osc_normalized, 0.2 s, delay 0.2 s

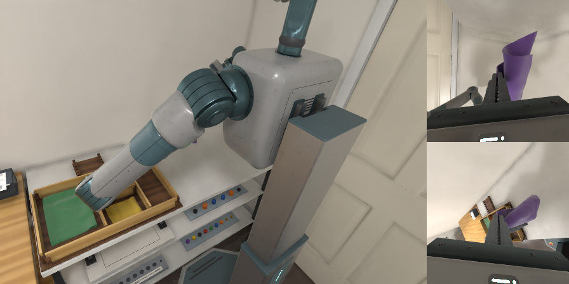R 545 -92 408, 32 60 -73, -54 -52 -67, 3. L 479 -49 236, 13 -98 -15, 95 17 -26, 3. Base. Camera -319 550 855, 62 -56 -56, -60 -79 12

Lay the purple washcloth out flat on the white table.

[0.023, -0.062, -0.018, -0.068, 0.057, -0.098, 0.99, 0.036, 0.044, 0.011, 0.110, -0.022, -0.031, 1.00, 0.000, 0.000, 0.000]
